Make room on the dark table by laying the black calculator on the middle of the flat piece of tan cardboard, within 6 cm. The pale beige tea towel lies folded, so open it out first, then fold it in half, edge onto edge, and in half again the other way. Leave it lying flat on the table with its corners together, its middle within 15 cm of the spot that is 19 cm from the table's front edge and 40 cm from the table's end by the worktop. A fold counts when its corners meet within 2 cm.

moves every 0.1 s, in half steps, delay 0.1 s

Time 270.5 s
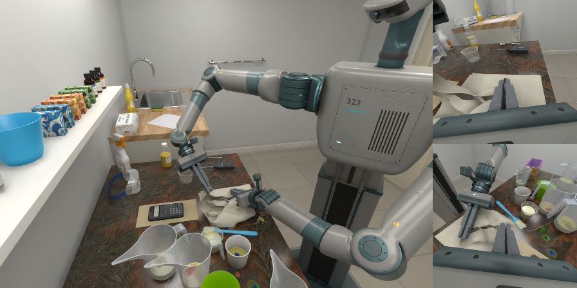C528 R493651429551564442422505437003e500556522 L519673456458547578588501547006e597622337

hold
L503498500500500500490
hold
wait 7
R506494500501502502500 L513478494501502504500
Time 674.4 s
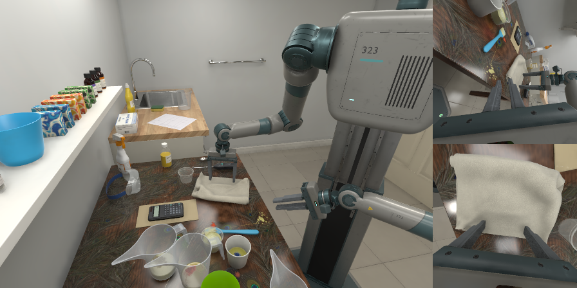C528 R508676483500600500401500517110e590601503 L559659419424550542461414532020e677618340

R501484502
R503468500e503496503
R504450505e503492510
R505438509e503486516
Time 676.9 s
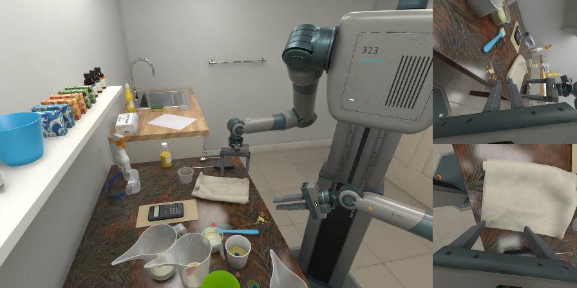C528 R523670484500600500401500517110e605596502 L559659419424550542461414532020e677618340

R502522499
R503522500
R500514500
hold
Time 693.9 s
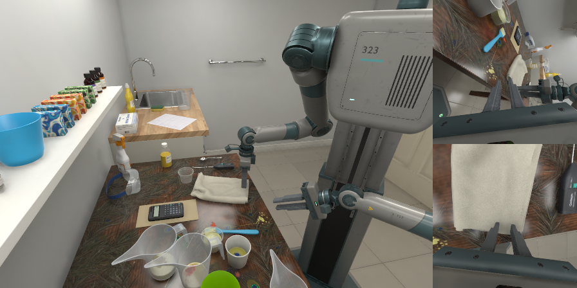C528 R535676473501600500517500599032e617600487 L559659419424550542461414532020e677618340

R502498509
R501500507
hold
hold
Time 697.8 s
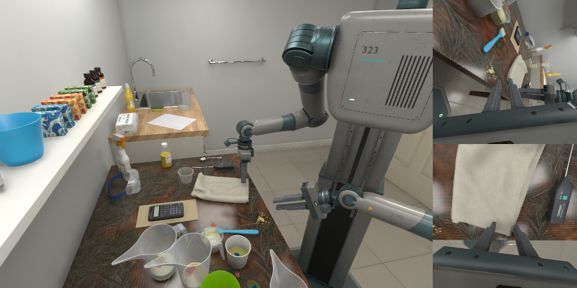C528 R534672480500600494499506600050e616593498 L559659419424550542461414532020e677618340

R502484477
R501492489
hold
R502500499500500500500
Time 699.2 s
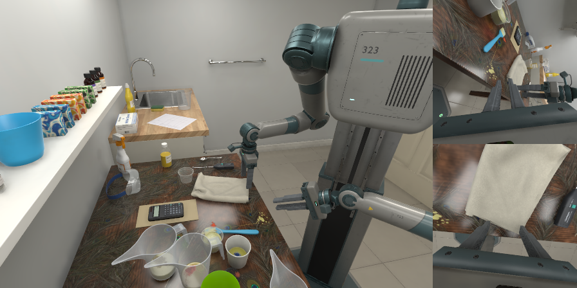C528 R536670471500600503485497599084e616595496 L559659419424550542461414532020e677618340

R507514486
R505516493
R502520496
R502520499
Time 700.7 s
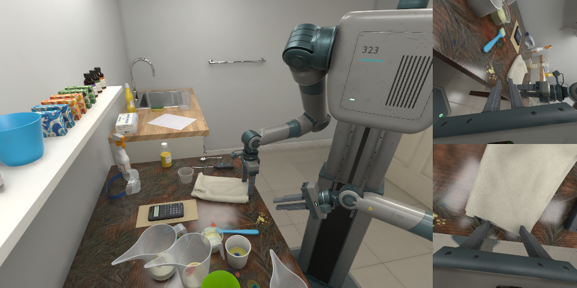C528 R538677468500600504482496598084e617596493 L559659419424550542461414532020e677618340

R500502503
R500502506500498500504
R500502506
R498502507500498500504
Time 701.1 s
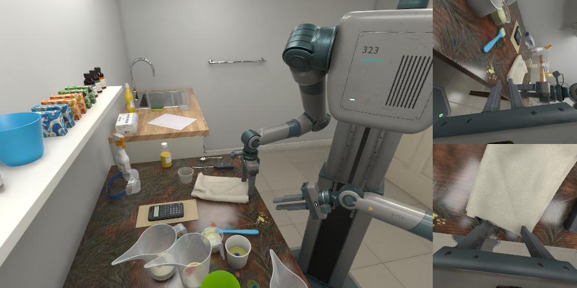C528 R538677468500600503482497598092e617596493 L559659419424550542461414532020e677618340

R498502507500498500500
R498502507
R500502506500498500500
hold
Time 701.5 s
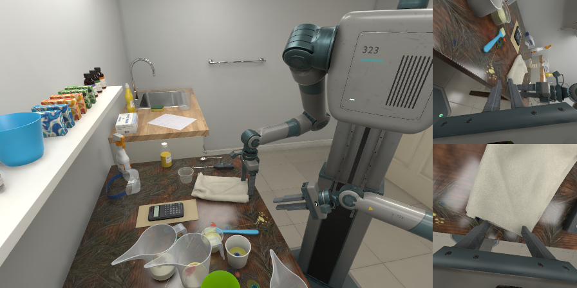C528 R537677469500600503480497598096e617596494 L559659419424550542461414532020e677618340

hold
hold
R500498500
R501492502
R501484502e502500499
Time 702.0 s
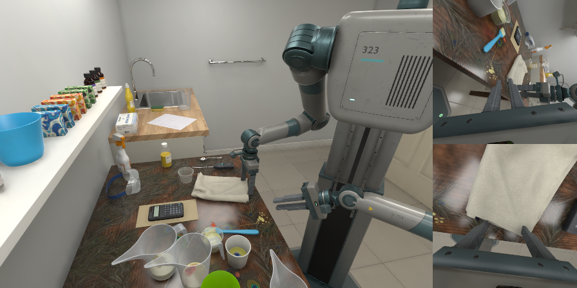C528 R537677469499600503480497598096e617595495 L559659419424550542461414532020e677618340

R500480503
R501474504497504500500
R501468507497506500500
R500462513496508498500
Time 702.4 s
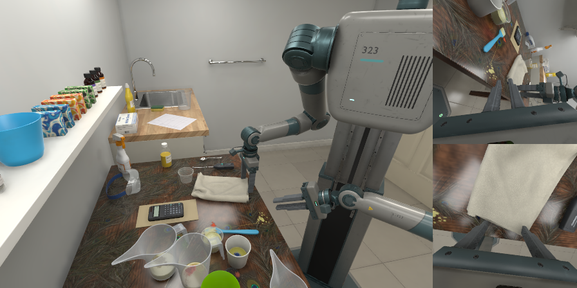C528 R537673470500600503481497598096e617595495 L559659419424550542461414532020e677618340

R500460513496508498500
R502472512
R501486504
R500496500
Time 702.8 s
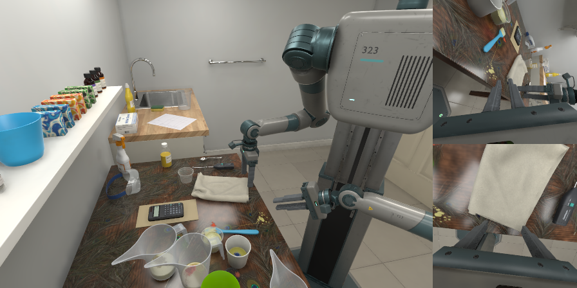C528 R538667472500600501485500599096e617593497 L559659419424550542461414532020e677618340

hold
hold
R492498506500486500500
R486496514500470500500
R478494521500458500500
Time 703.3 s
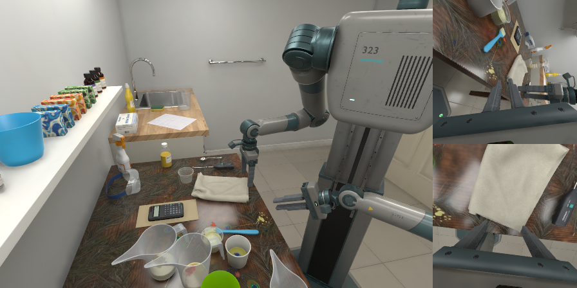C528 R537667472501600501481500598096e617593498 L559659419424550542461414532020e677618340

R477494522498454501500
R476494521498454501500
R477494519500454500500
R477494519500454500500
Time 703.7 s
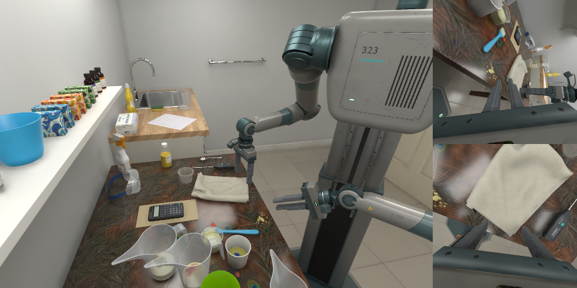C528 R533666476500600500455500589096e610588508 L559659419424550542461414532020e677618340

R477496519500454500500e458472549
R476494521500454500500e458470546
R477494519500456500500
R478494521500456500500
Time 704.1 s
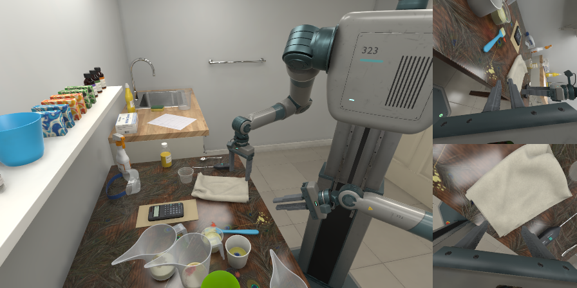C528 R528666479500600501432500574096e603583517 L559659419424550542461414532020e677618340

R480496520500456500500e468476530
R480498520500454500500e480490514
R482500515498454501500e493502501
R483502514500454503500e499506496
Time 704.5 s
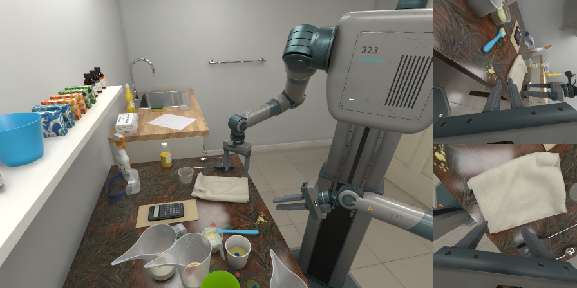C528 R525665483500600501417500556096e596579523 L559659419424550542461414532020e677618340

R484504516500456503500e502508493
R486506514501456504500e502506493
R488508513501456504500e495496504
R488508513501454504500e494496505
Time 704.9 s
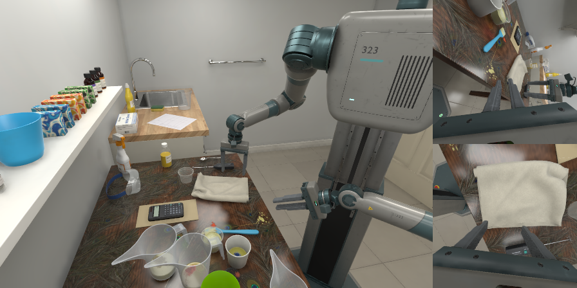C528 R522666486499600500404499528096e596580522 L559659419424550542461414532020e677618340

R489508515501454502500e497500503
R490508513501454502500e503506495
R490508513500458503500e505508490
R494506508500470503500e505506493
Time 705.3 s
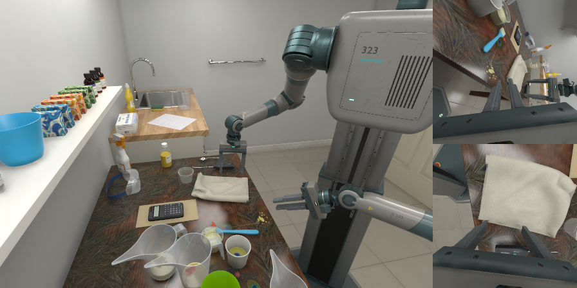C528 R519668488497600500400497500096e596580523 L559659419424550542461414532020e677618340

hold
hold
hold
R502508499
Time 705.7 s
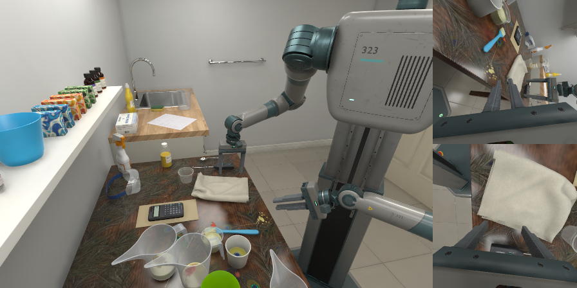C528 R519669489497600499401497490096e596580522 L559659419424550542461414532020e677618340

R502518499
R502526499
R500528500
R501528502
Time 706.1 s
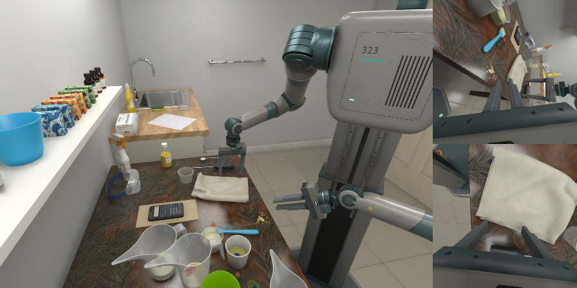C528 R519672489496600500401496490096e596581521 L559659419424550542461414532020e677618340

R501526502
R500518500
hold
hold
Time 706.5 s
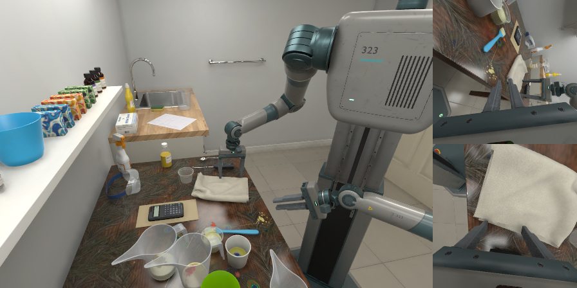C528 R519676489497600499401497490096e596583520 L559659419424550542461414532020e677618340

R502500499
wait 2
R502500499501500502500
R501502502
R501504502
R501506502
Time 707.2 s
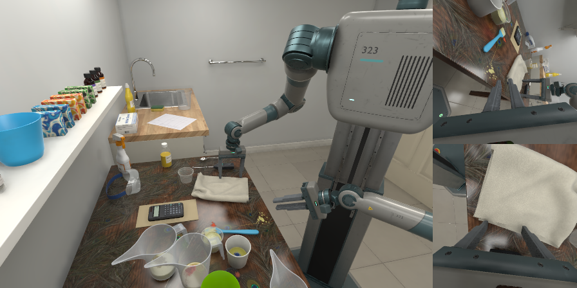C528 R519677490497600500401497490096e596583520 L559659419424550542461414532020e677618340

hold
R500504500501500502504
R500504500501502502500
R497504500500504500504
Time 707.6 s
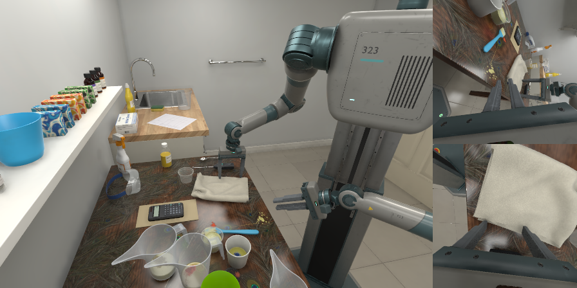C528 R519677490496600500401497490100e595583520 L559659419424550542461414532020e677618340

R496504501
R496504501498504501504
R494504502500504503500
R494504502501504502500
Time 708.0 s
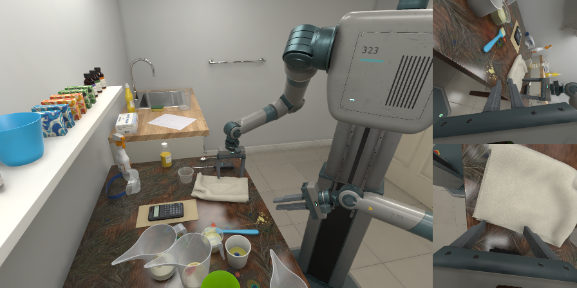C528 R518677490497600500400497492108e595583520 L559659419424550542461414532020e677618340

hold
R496504501501502502500
hold
hold
hold
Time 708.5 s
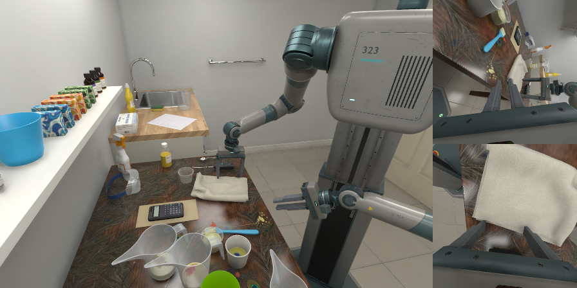C528 R517677490497600500400497494108e594584520 L559659419424550542461414532020e677618340

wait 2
R500496500
R498490501
R497482500
R494474500e500496503
R487466498
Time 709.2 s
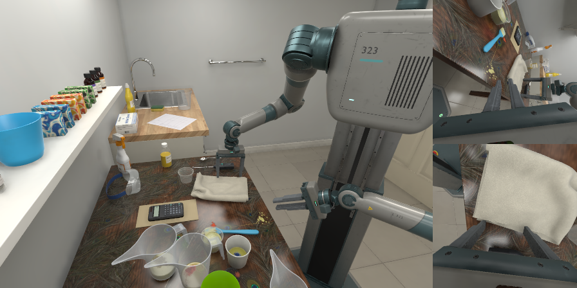C528 R517675490497600500400497494108e594583520 L559659419424550542461414532020e677618340

R481458495499502498500
R474450493500502497500
R468442493500502494500
R464438491
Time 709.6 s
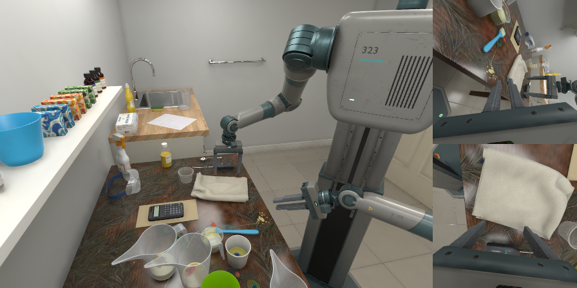C528 R513668489497600500400497495108e592582522 L559659419424550542461414532020e677618340

R464440491500502494500e450494516
R475458492
R489478496
hold
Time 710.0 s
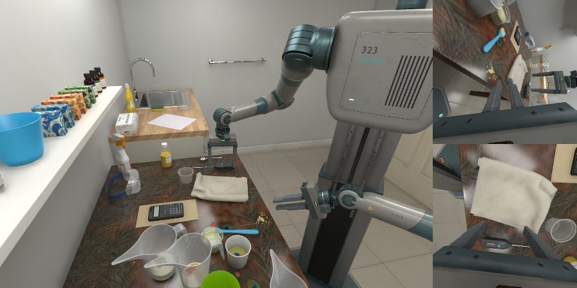C528 R508659488500600500400500496108e583581525 L559659419424550542461414532020e677618340

hold
hold
R516466507500504500500e526502494 L506480495500500500517
R533432514500508500500e549498493 L511460491502500499533
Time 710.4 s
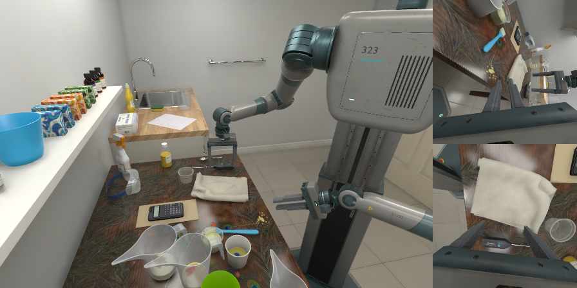C528 R508659488500600500400500496108e583581525 L559659419424550542461414532020e677618340

R548404520500512500500e562484500 L515444487
R554398520500514500500 L518442487500500500518
R552398521500514500500 L518442487
R548406520500514500500 L515444490
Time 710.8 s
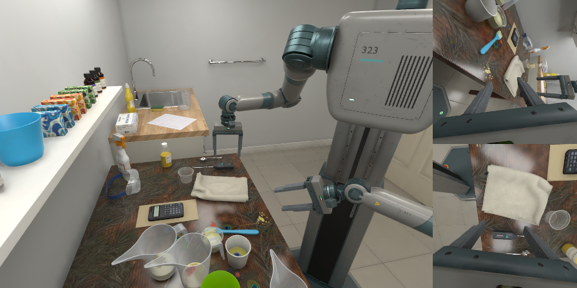C528 R515643492500600500400500503108e592578525 L561650417425550542460414532070e679617337

R533434514 L509460492
R519466507
hold
hold
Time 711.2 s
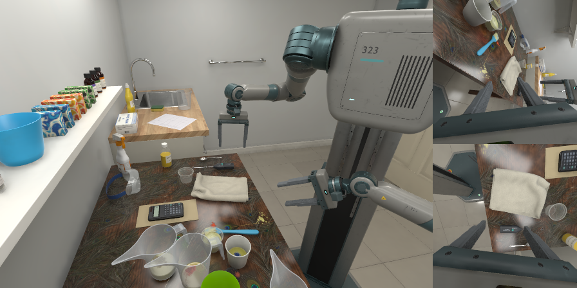C528 R520633494500600500400500508108e598571528 L563644416425550542460414532070e680616335

hold
hold
hold
hold
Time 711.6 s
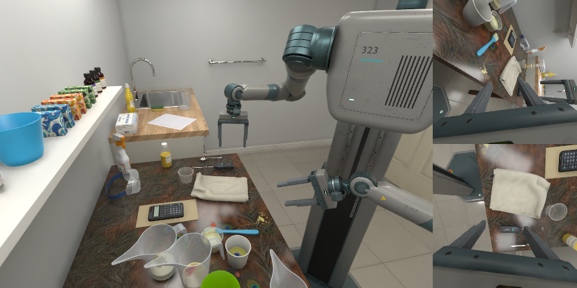C528 R520633494500600500400500508108e598571528 L562644416425550542461414532070e680616335

hold
hold
hold
hold
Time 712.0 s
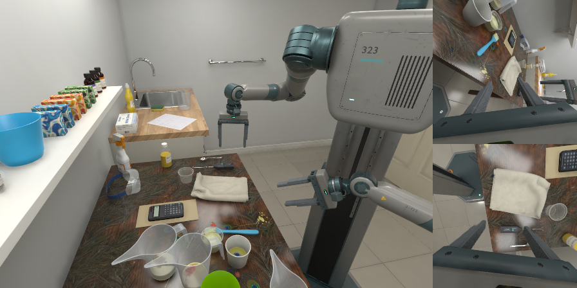C528 R520633494500600500400500508108e598571528 L563644416425550542461414532070e680616335

hold
hold
hold
hold
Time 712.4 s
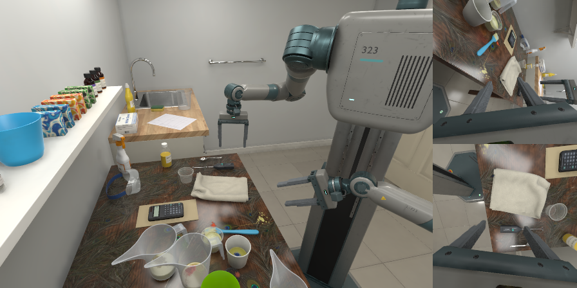C528 R520633494500600500400500508108e598571528 L563644416425550542461414532070e680616335

done
